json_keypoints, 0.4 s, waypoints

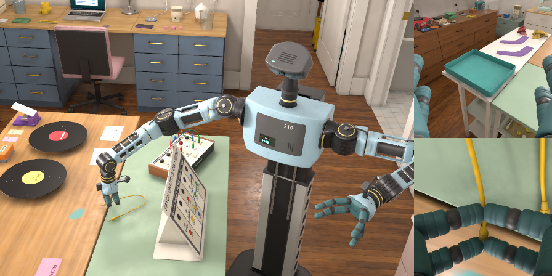R 401 -622 25, 0 1 -100, 62 79 1, 0, tips 19 -5 108, 19 6 108, -19 8 109, -19 -8 108. L 545 328 471, 88 -45 -15, -45 -89 0, 112, tips 19 66 131, 19 -66 131, -19 -66 131, -19 66 131. Base. Camera 1577 447 1374, -75 -39 -54, -47 88 2
{"right": {"points": [400.4, -623.0, 145.3, 394.5, -630.1, 25.3, 406.8, -614.3, 25.4], "thumb": [18.6, -4.8, 108.1], "index": [18.6, 6.1, 108.2], "middle": [-18.6, 8.1, 108.8], "ring": [-18.6, -7.5, 108.4]}, "left": {"points": [439.2, 382.1, 489.3, 514.8, 269.5, 471.2, 574.7, 386.8, 470.8], "thumb": [18.6, 66.1, 131.1], "index": [18.6, -66.1, 131.0], "middle": [-18.6, -66.1, 131.0], "ring": [-18.6, 66.1, 131.0]}, "base": [0.0, 0.0, 0.000]}

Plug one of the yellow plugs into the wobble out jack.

{"right": {"points": [375.3, -641.4, 151.3, 367.4, -646.4, 31.3, 383.8, -634.9, 31.4], "thumb": [18.6, 4.0, 101.3], "index": [18.6, -7.9, 96.2], "middle": [-18.6, -5.9, 96.8], "ring": [-18.6, 6.5, 96.5]}, "left": {"points": [439.0, 382.1, 489.2, 514.7, 269.5, 471.3, 574.6, 386.7, 470.7]}}
